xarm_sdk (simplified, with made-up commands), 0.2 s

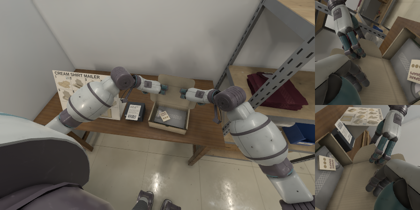R 598 -14 195, 54 5 -84, 8 99 11, 78, tips 21 8 153, 30 107 155, 6 107 154. L 581 207 196, 54 4 -84, -23 97 -11, 81, tips 21 -6 153, 30 -107 155, 5 -107 155. Base. Camera 103 24 755, 56 20 -80, 33 -94 0
right.set_servo_cartesian([598.1, -13.5, 195.1, 172.5, 32.0, 171.4])
right.set_gripper_position(560)
right.move_thumb(21.2, 8.3, 152.9)
right.move_index(29.6, 107.0, 154.5)
right.move_middle(6.0, 107.0, 154.3)
left.set_servo_cartesian([581.5, 206.6, 195.5, -172.7, 32.1, -162.4])
left.set_gripper_position(579)
left.move_thumb(21.2, -5.7, 153.5)
left.move_index(30.0, -107.3, 155.1)
left.move_middle(5.4, -107.0, 154.8)
base.move(0.0, 0.0, 0.0)

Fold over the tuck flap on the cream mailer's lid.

right.set_servo_cartesian([580.9, -13.5, 195.0, 172.8, 31.6, 170.0])
right.set_gripper_position(527)
right.move_thumb(21.2, 12.3, 152.9)
right.move_index(29.6, 105.0, 154.5)
right.move_middle(6.0, 106.8, 154.3)
left.set_servo_cartesian([576.8, 212.9, 204.4, -169.7, 30.6, -159.9])
left.set_gripper_position(657)
left.move_thumb(21.2, 0.3, 153.4)
left.move_index(30.0, -114.2, 155.1)
left.move_middle(5.5, -115.0, 154.8)
